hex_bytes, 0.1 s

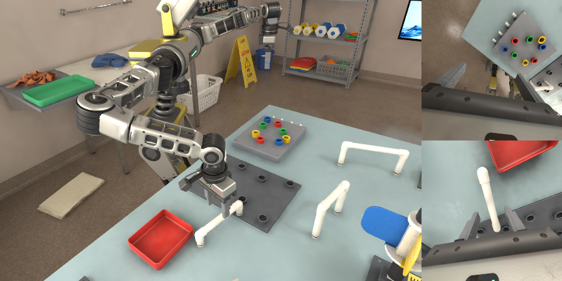R -6 597 555, 3 100 4, -65 0 76, 55. L 234 403 1217, 0 100 0, -20 0 -98, 110. Base. Camera 690, -2 55 83, 100 4 0

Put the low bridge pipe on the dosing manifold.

8008008008008008007FE800800800800800800000800800800
